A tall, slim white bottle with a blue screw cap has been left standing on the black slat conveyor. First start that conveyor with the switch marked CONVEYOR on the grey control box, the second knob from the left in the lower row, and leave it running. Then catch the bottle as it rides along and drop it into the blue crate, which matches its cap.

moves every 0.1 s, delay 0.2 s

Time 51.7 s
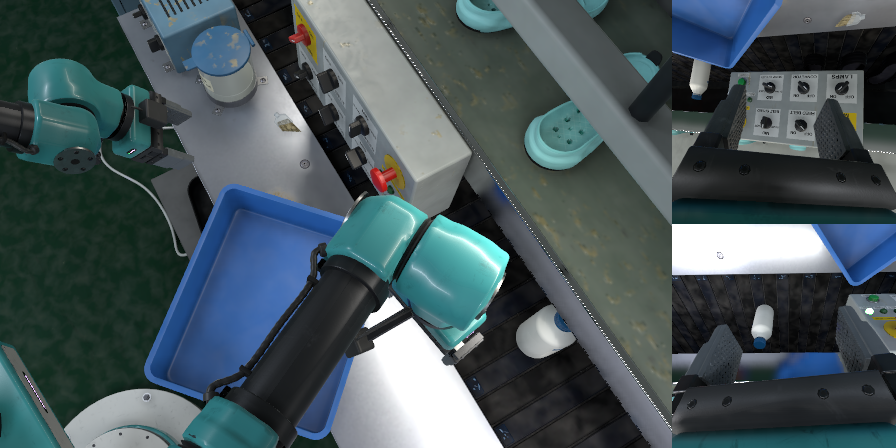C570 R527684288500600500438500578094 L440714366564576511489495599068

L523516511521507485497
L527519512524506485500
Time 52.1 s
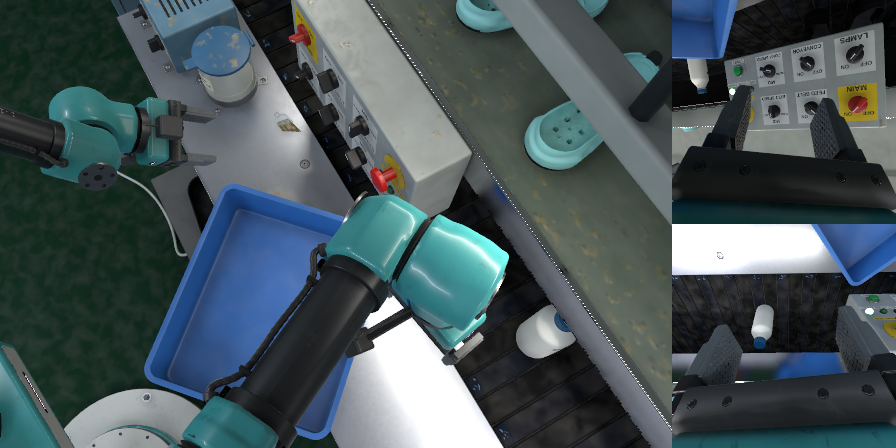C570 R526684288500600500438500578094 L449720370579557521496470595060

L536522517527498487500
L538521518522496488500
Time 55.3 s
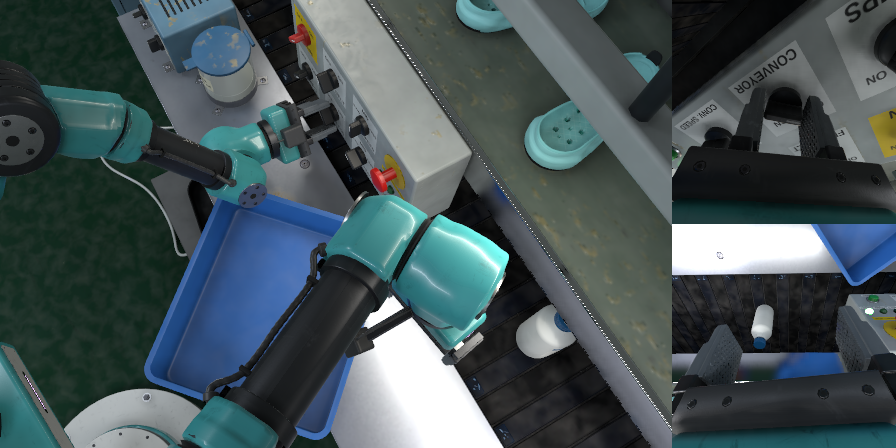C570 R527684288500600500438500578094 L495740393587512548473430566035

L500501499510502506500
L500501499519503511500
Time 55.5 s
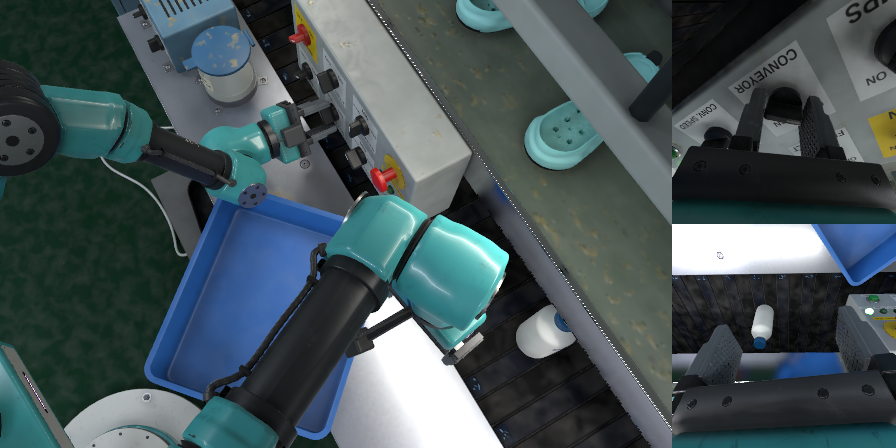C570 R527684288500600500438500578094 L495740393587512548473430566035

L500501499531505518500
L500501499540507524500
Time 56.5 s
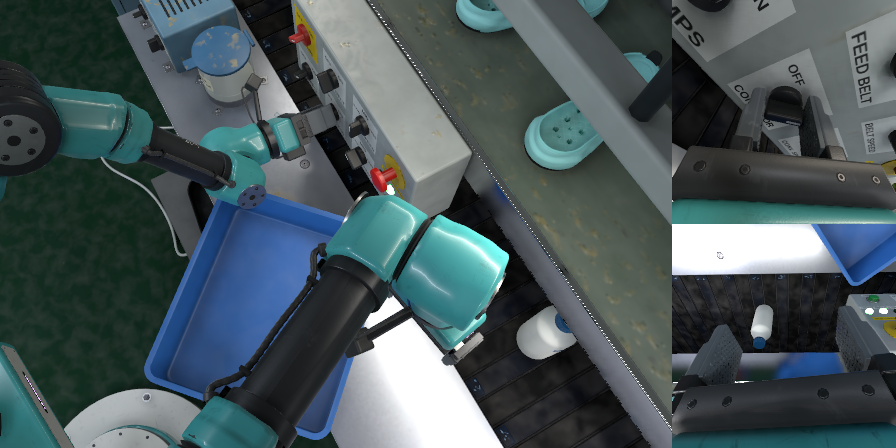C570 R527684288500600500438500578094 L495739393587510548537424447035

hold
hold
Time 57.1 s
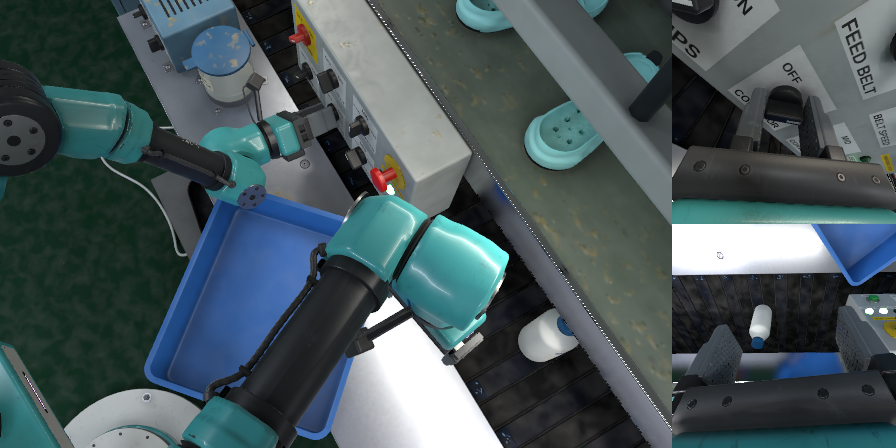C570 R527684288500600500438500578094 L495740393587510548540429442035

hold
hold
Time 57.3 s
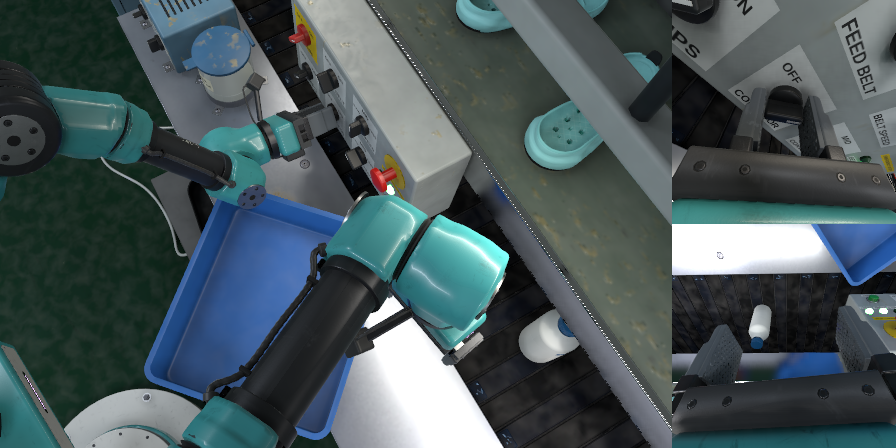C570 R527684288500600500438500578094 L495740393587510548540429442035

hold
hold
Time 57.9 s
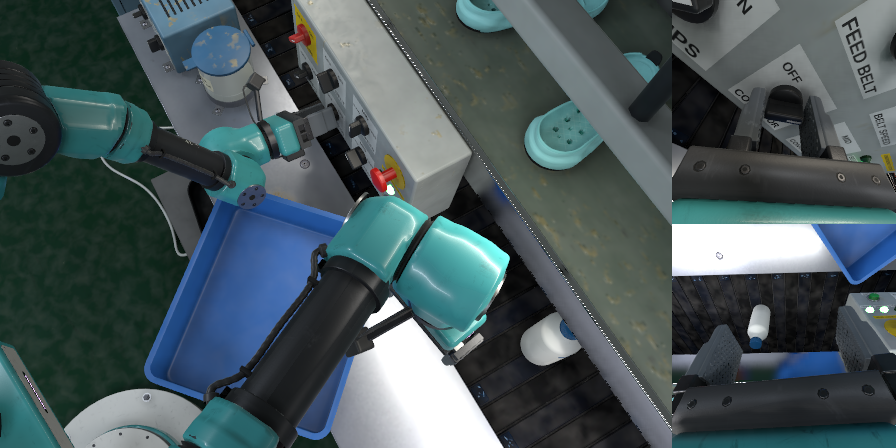C570 R527684288500600501439499580094 L495740393588511547540430441041

R511513495508520500500 L495499498
R513515494510524500500 L490499495
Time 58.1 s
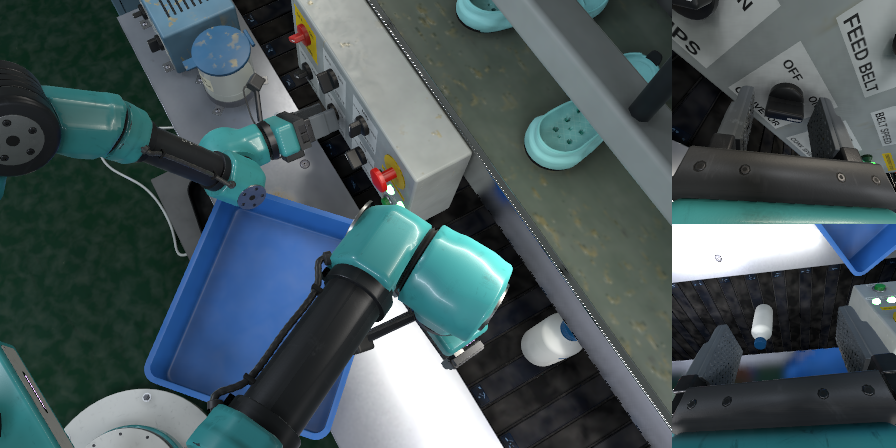C570 R528686288501600505447497585094 L495740392587511547541430442058

R514516494512528500500 L481496492
R516518494513530501500 L473494489
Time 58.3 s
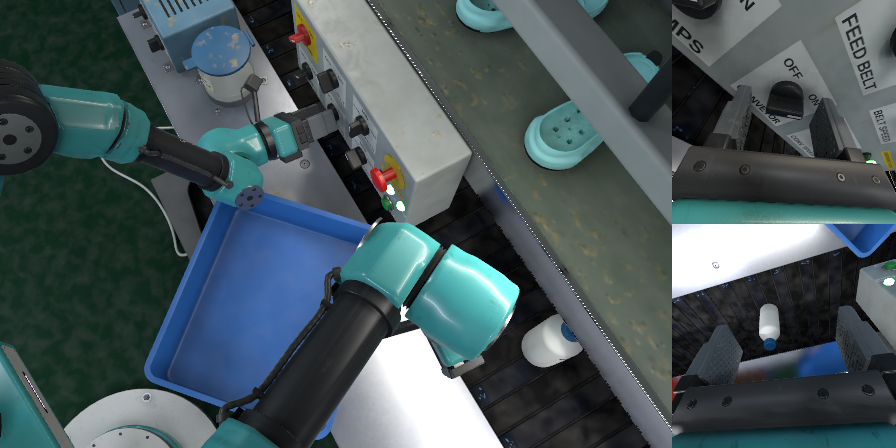C570 R531689287502599511462491592094 L494740392587512547541430442059

R517518493514531502500 L465489488
R516518494514531503500 L461486489
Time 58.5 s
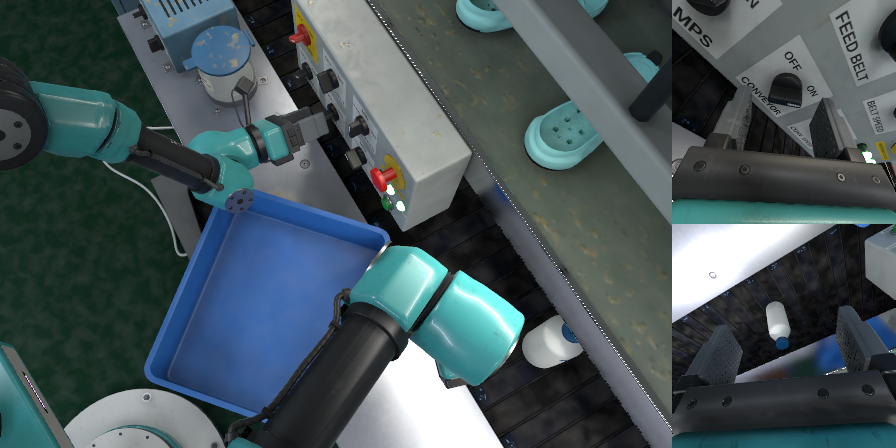C570 R534693285505598519483482597094 L489739390587512548541430442059

R515517494514531504500 L462483493
R515517494514530505500 L467483496
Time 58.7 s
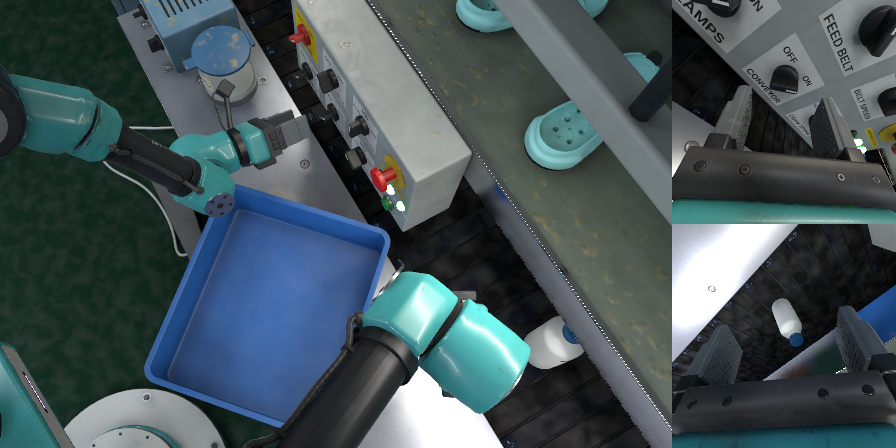C570 R539698284510595530512469594094 L478735387587512548541430442059

R515516494515530505500 L473484498
R515516493515530505500 L479486500
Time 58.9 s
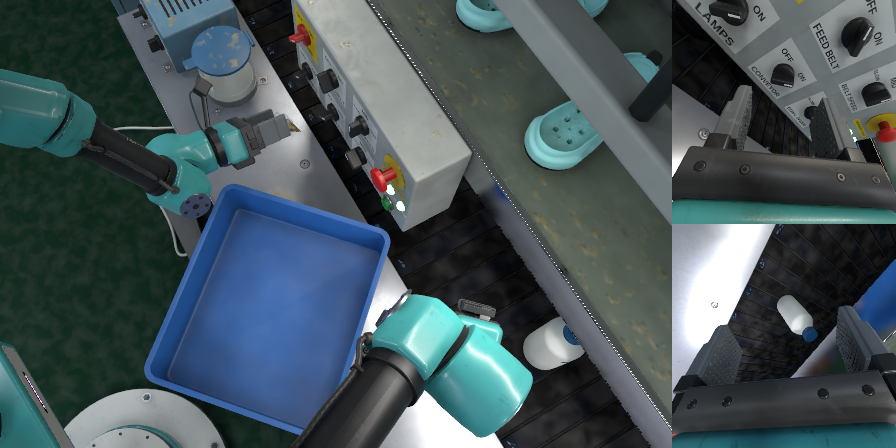C570 R541701283513593535529463588094 L473732386587512548541430442059

R514516494515529506500 L486491501
R515516494517529506500 L492494501
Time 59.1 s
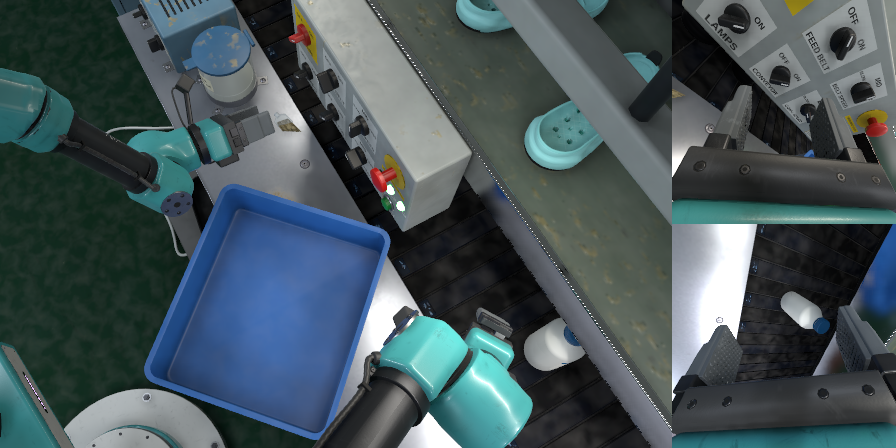C570 R545705281520588543554453570094 L466728385587512548541430442059

R516517494517529506500 L497498500
R516516494518528507500
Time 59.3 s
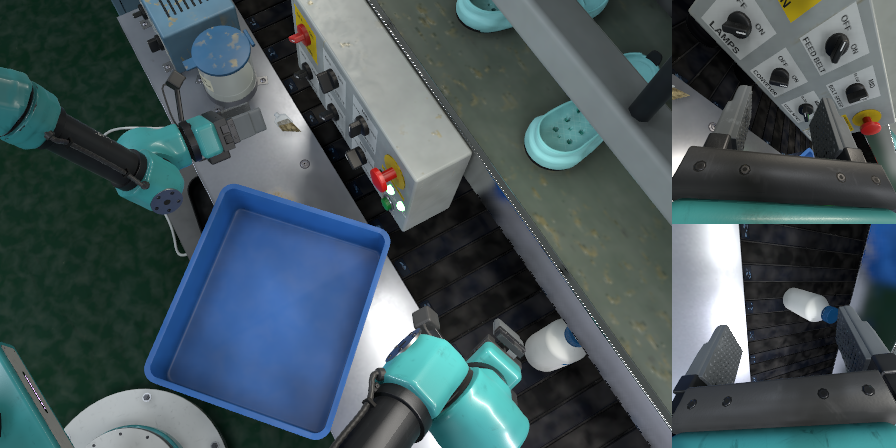C570 R548708280524584548567450555094 L464727386587512548541430442059

R515516495519527507500 L500500500
R515516494519526506500
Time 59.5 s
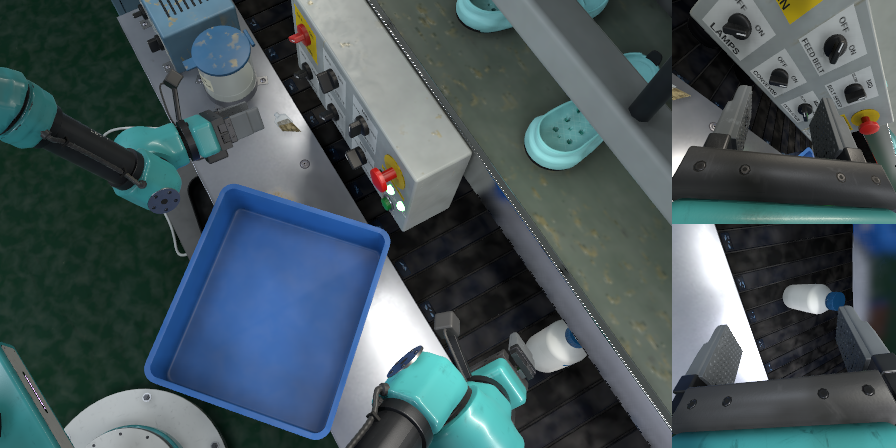C570 R551712279531579553579448532094 L464727386587512547541430442059

R516516494519525506500
R517516495519524506500
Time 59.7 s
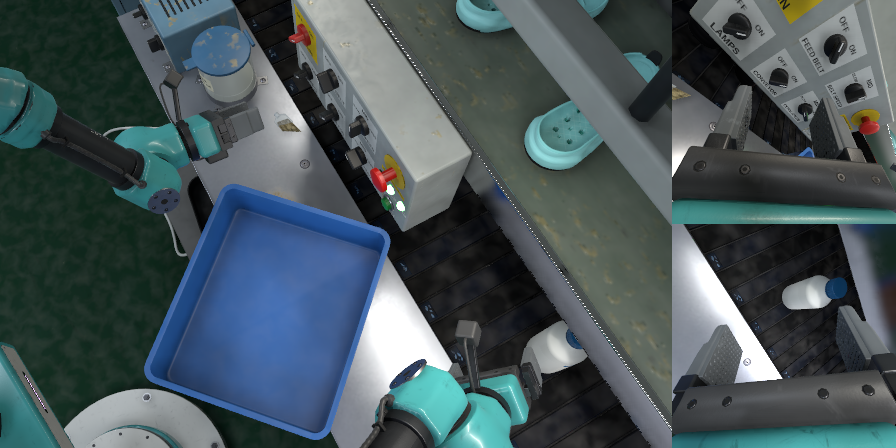C570 R556716277541571557587450501094 L464727386587512547541430442059

R518518495521524505500
R519519494523524504500
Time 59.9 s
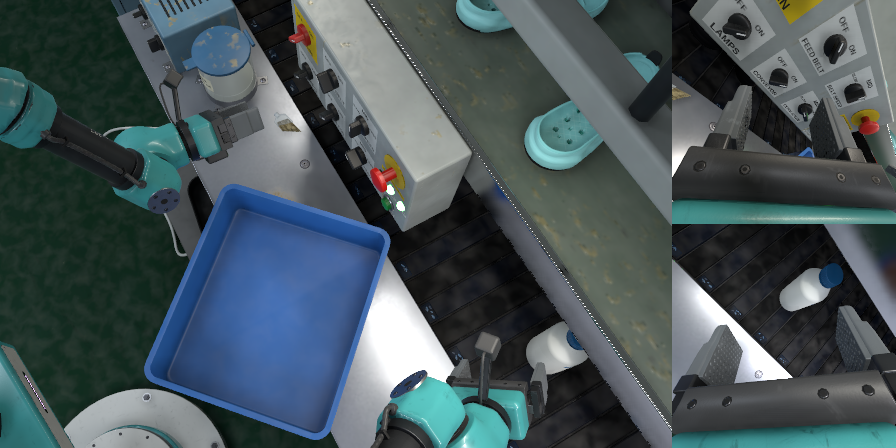C570 R558719276546566559587454483094 L464727386587512547541430442059

R520520495524523503500
R522521495525522502500
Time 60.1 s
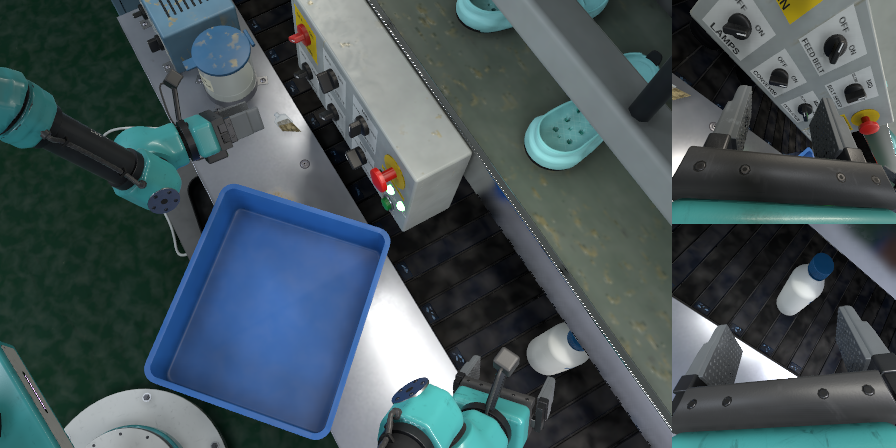C570 R564724275557556560582465455094 L464727386587512547541430442059

R524523496524521501500
R525524497522519499500
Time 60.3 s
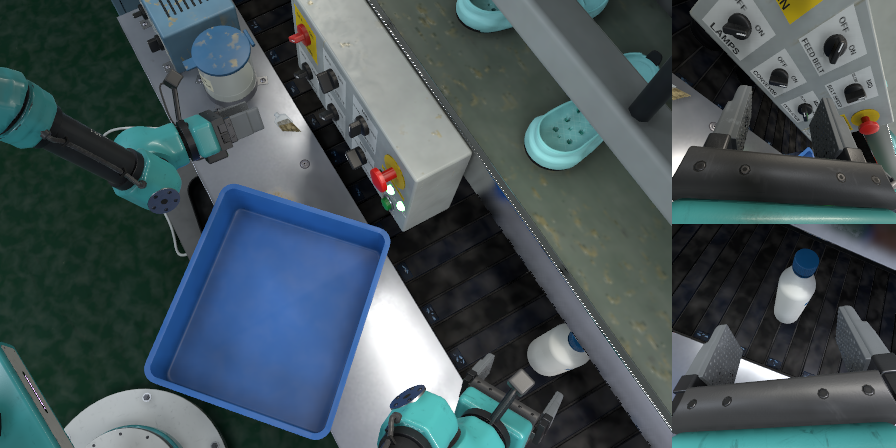C570 R567727274564549559576473440094 L464727386587512547541430442059

R524523500519516498500
R521520502515512497500
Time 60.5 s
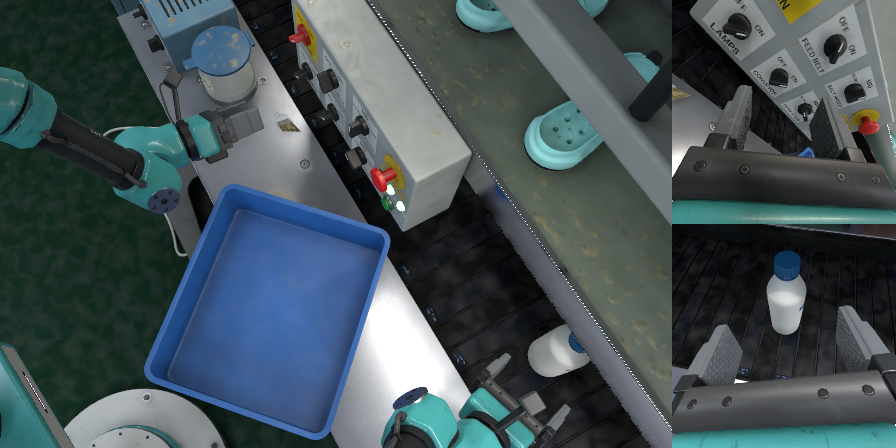C570 R574733273575536556563489423094 L464727386587512548541430442059

R516515503510507497500
R510510503505504498500
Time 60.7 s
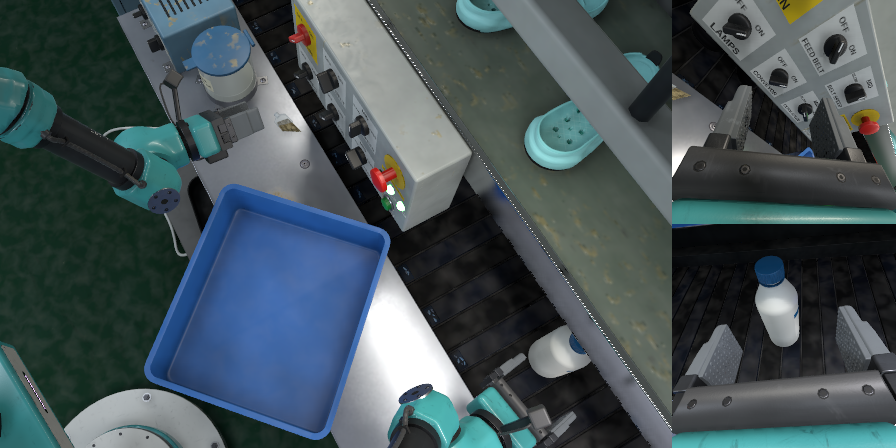C570 R577737273579530553557496418094 L464727386587512548541430442059

R505504502
hold
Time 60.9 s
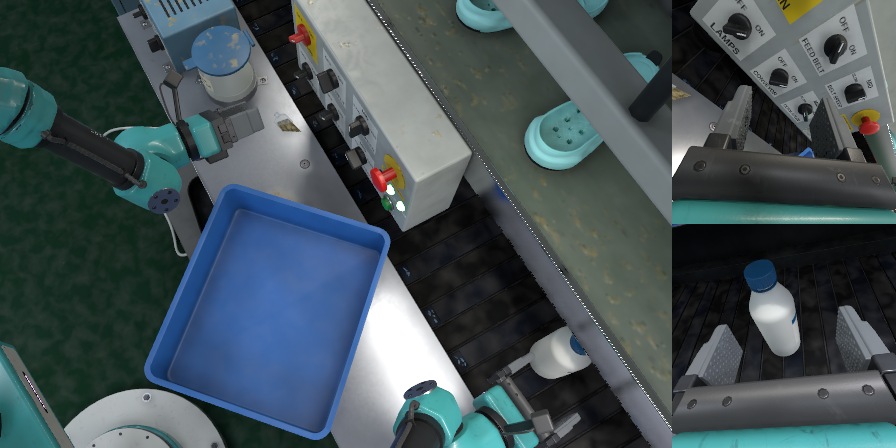C570 R581740274582525551552500415094 L464727386587512548541430442059

hold
hold
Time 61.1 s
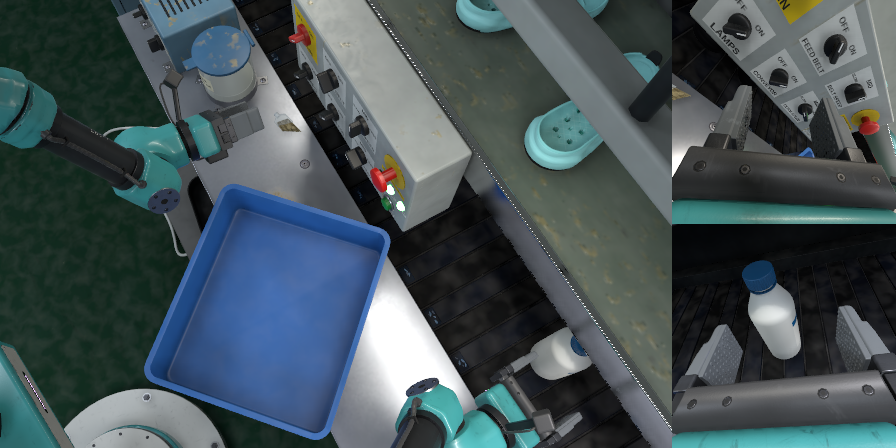C570 R582740274583524551552500415094 L464727386587512547541430442059

hold
hold
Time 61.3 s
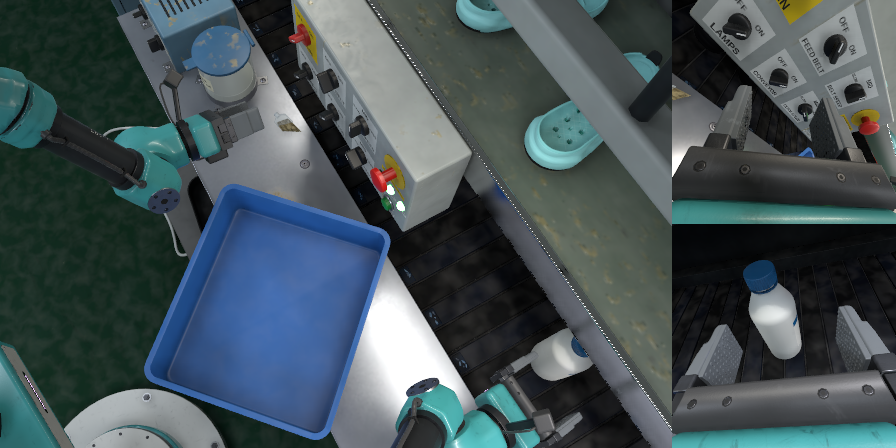C570 R581740274583524551552500415094 L464727386587512547541430442059

hold
hold
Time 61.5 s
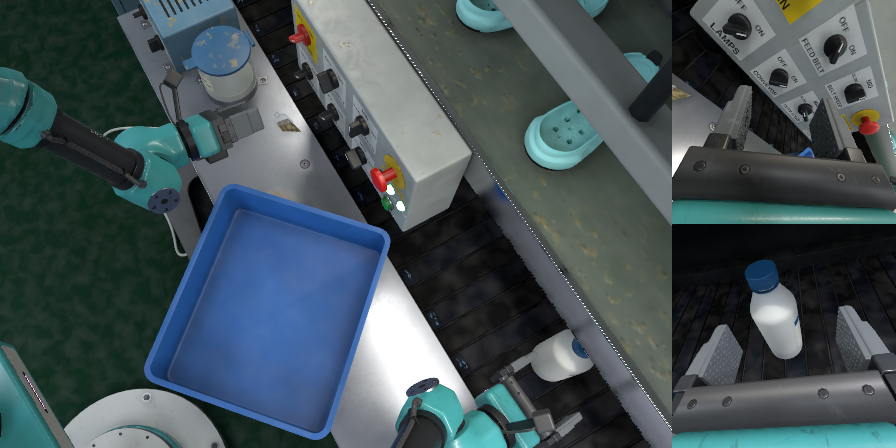C570 R581740274583525551552500415094 L464727386587512547541430442059

hold
hold
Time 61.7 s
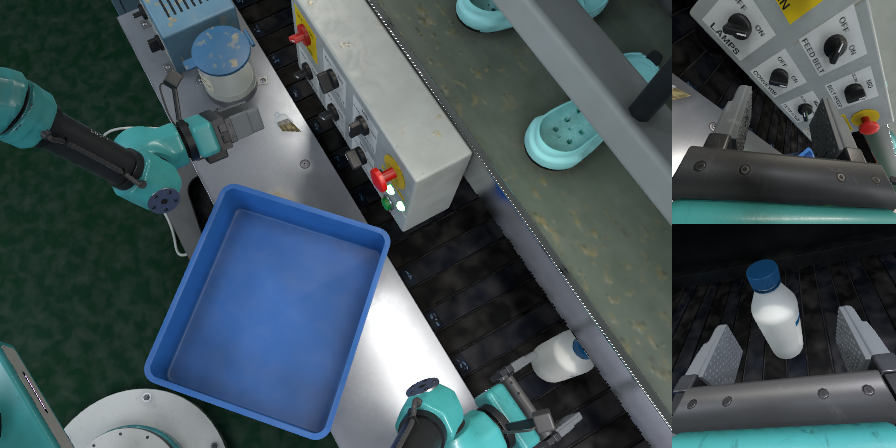C570 R581740274583525551552500415094 L464727386587512547541430442059

hold
hold
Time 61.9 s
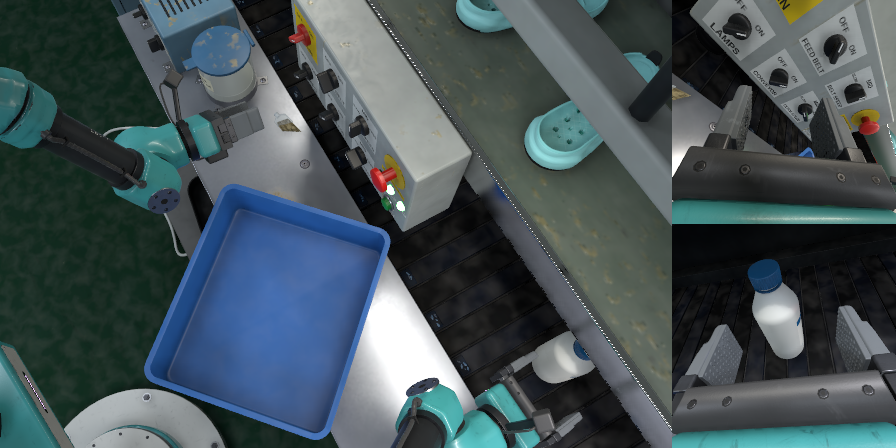C570 R581740274583525551552500415094 L464727386587512547541430442059

hold
hold
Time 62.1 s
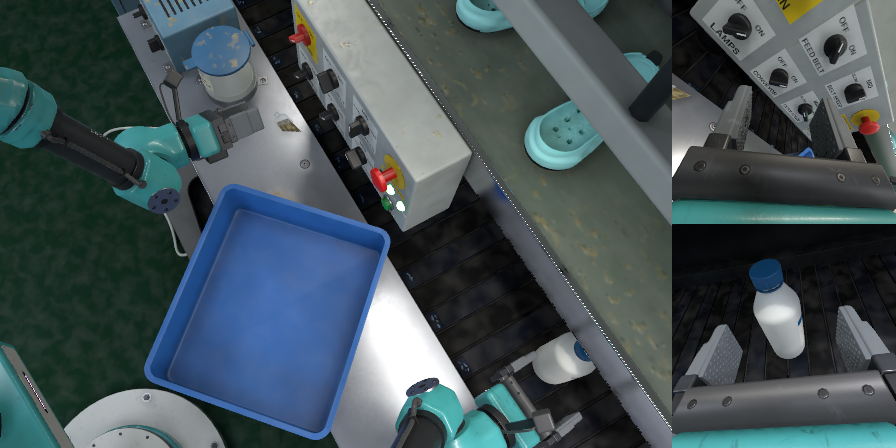C570 R581740274583525551552500415094 L464727386587512547541430442059

hold
hold
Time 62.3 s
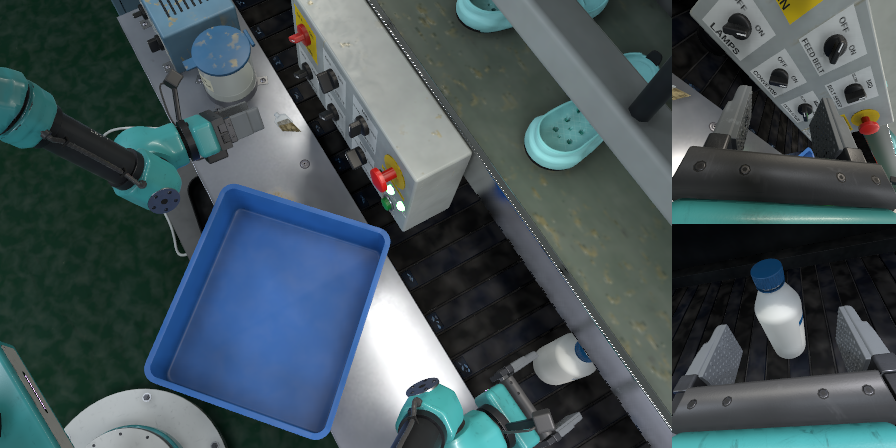C570 R581740274583525551552500415094 L464727386587512547541430442059

hold
hold
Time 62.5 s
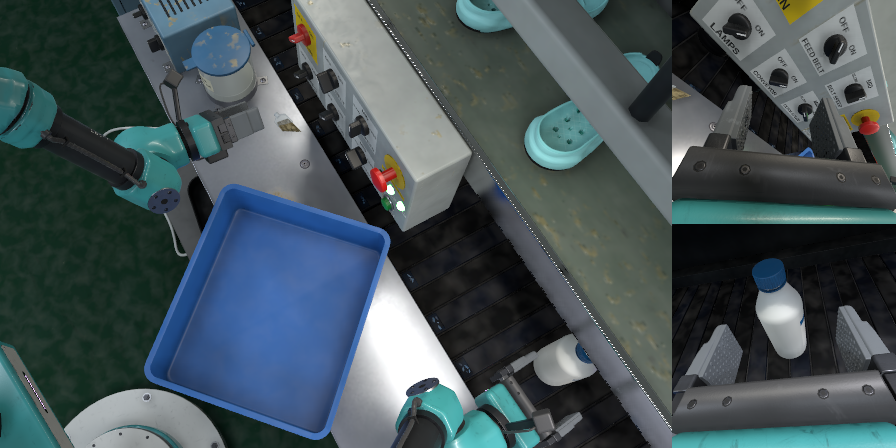C570 R581740274583525551552500415094 L464727386587512547541430442059

hold
hold
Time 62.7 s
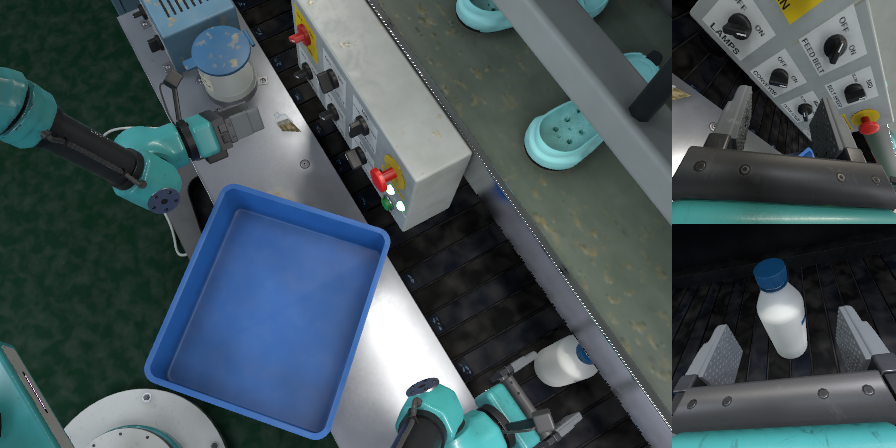C570 R581740274583525551552500415094 L464727386587512547541430442059

hold
hold
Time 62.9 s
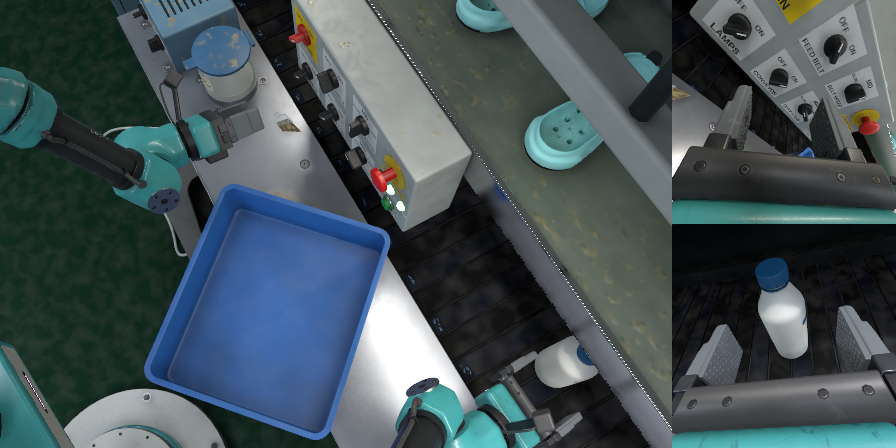C570 R581740274583525551552500415094 L464727386587512547541430442059

hold
hold
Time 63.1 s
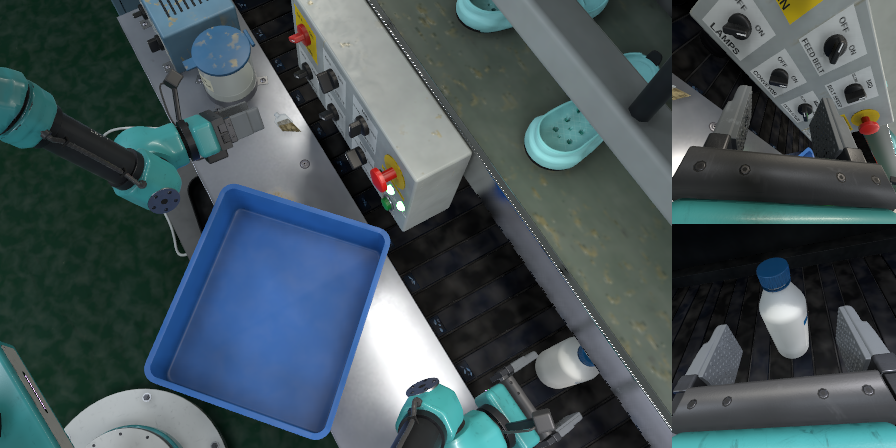C570 R581740274583525551552500415094 L464727386587512547541430442059

hold
hold
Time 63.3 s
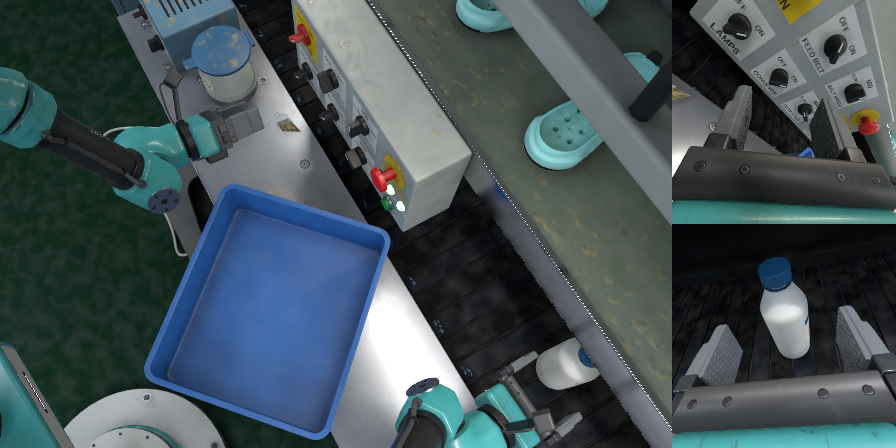C570 R581740274583525551552500415094 L464727386587512547541430442059

hold
hold
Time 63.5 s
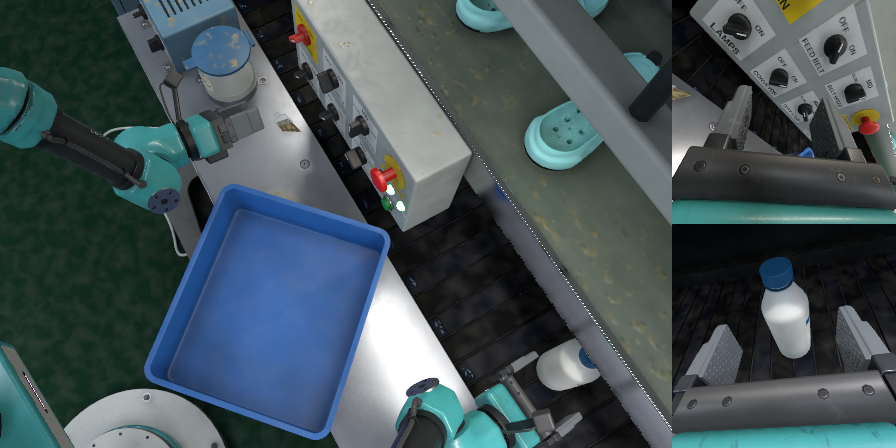C570 R581740274583525551552500415094 L464727386587512547541430442059

hold
hold
